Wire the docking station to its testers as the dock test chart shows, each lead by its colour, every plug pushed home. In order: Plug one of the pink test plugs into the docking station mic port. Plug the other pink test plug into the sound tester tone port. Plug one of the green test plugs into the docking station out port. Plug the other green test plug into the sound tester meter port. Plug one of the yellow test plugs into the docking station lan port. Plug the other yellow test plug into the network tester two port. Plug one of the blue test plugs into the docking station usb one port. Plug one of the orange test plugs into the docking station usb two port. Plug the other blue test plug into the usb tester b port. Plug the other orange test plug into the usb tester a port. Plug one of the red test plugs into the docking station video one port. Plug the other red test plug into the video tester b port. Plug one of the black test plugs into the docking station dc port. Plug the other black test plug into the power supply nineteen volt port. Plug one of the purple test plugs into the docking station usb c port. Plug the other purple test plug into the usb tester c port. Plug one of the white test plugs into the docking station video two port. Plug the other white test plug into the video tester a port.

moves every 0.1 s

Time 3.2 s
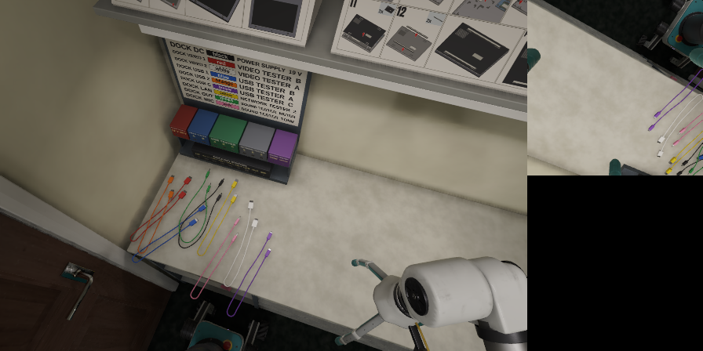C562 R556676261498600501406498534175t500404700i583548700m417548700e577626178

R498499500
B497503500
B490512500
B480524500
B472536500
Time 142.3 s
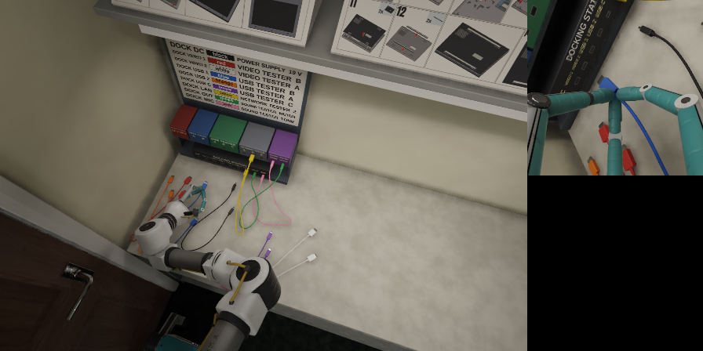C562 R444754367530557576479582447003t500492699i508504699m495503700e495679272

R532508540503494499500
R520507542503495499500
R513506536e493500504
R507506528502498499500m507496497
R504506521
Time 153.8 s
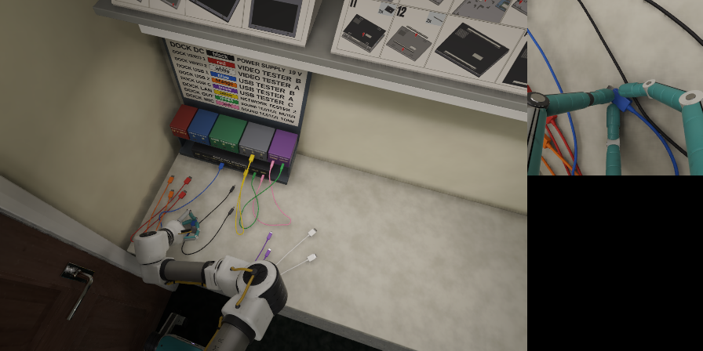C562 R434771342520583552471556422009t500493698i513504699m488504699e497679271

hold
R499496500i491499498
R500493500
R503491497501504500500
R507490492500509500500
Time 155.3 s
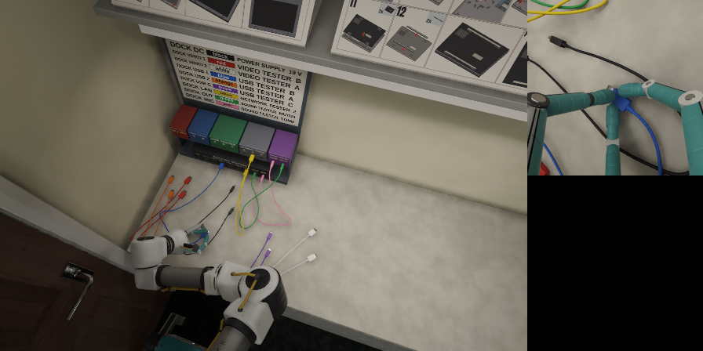C562 R445771330538583541443556439009t500493697i513504699m488504699e498683269

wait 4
R499499500
R500499500
hold
hold
R499498501
Rt500499500i493500498m506500498
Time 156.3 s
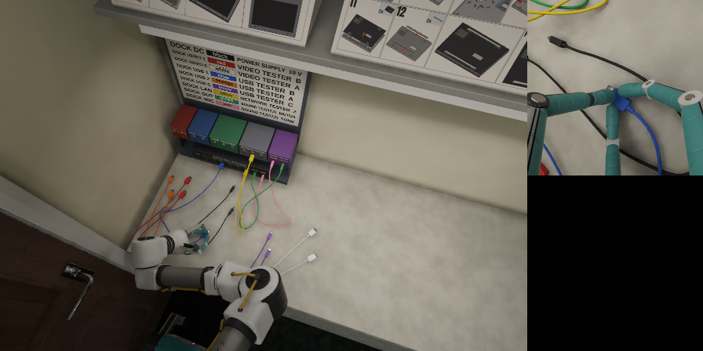C562 R446771331538583541444556439009t500493697i512504699m488504699e498683269

R498498501t500493501i498503499m501503499
R498497500t500489502i503505500m497505500
R496493498t500490502i504505501m496505501
R494489496i504504501m496504501
R491483495m498502500
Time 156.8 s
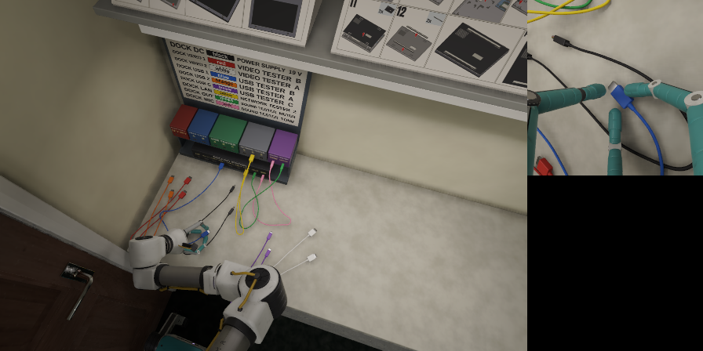C562 R445769331538583542444556439025t500481700i516509700m483509700e498683269

R488479495500499499500
R481477498500495499500
R473477503500490500500
R463477512500485500500
R456479520500481500500
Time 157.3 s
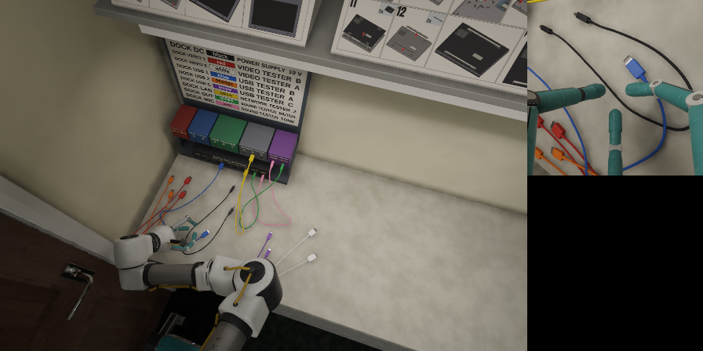C562 R434759332532583546452556433026t500481700i517510700m483510699e495679273

R452484527500479500500
R452490531500478500500
R454497534500478500500e478488514
R457501535500479500500
R463504531500482500500
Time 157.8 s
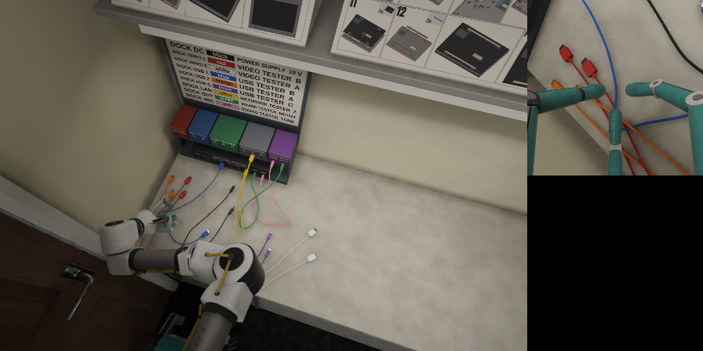C562 R413756348517583553476556421026t500481700i517510700m483510699e484673280

R470504525501486500500
R482503515501491501500
R491501507
hold
R499499500500500500500
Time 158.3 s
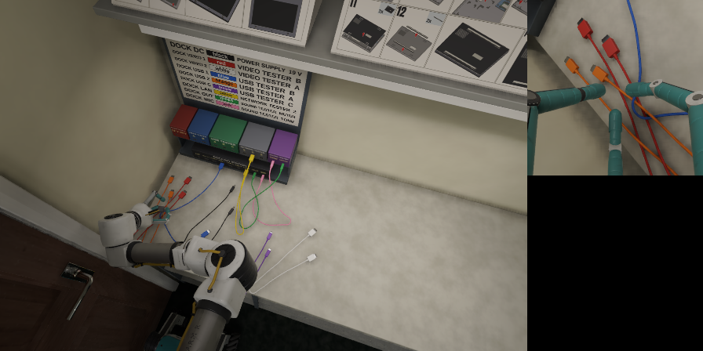C562 R407758353510583555484556419026t500481700i517510700m483510699e480673281

hold
R499499499
R500500501
R501503510
R503508522
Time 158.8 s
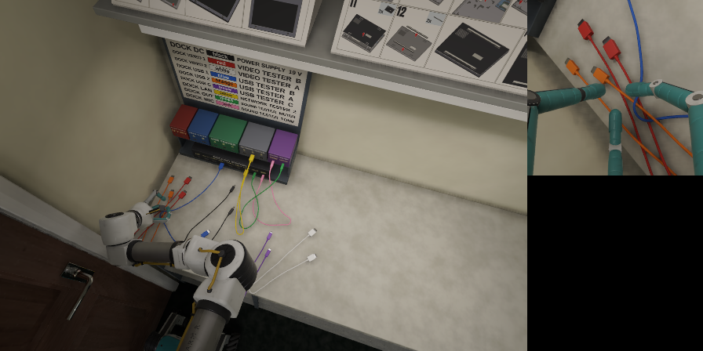C562 R407758355511583555484556419026t500481700i517510700m483510699e480673281

R503512535
R502514544
R501515546
R501517542
R500518528501499500500
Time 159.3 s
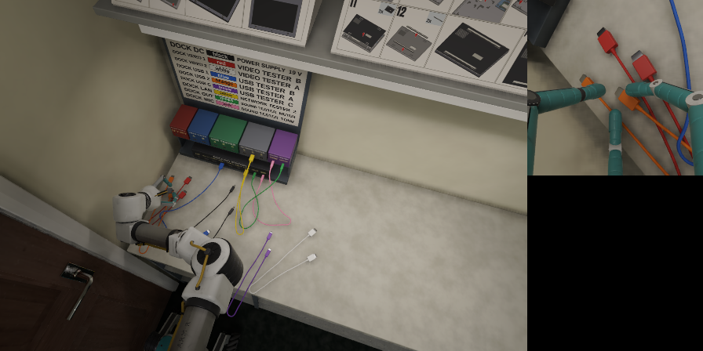C562 R409765373511583555484556419026t500481700i517510700m483510699e472676283

R499518512
R498513496
R497507488
R497501487
R497501488i499501500
